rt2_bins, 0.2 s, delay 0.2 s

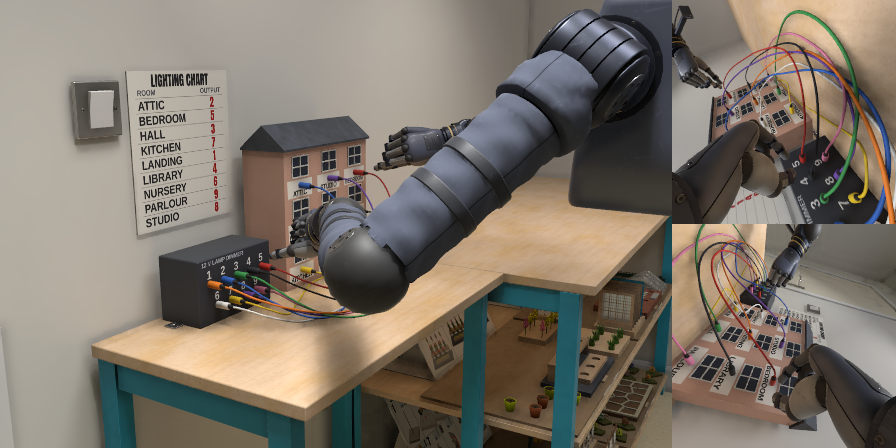R 631 -249 996, 92 8 -37, -2 99 16, 5, tips 15 33 124, 18 62 126, 6 43 69, -10 41 60, -21 39 55. L 614 114 883, 92 14 -37, -12 99 8, 6, tips 15 -32 124, 15 -63 126, 6 -43 69, -10 -41 60, -21 -40 55. Base. Camera -183 1057 1199, 57 -79 -21, -81 -58 -1

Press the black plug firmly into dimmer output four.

0 121 116 111 123 128 118 240 128 127 129 128 128 128 128 128 129 128 128 129 128 128 129 119 150 131 130 125 140 240 128 128 128 128 128 128 128 128 129 128 128 128 128 128 129 128 128 128
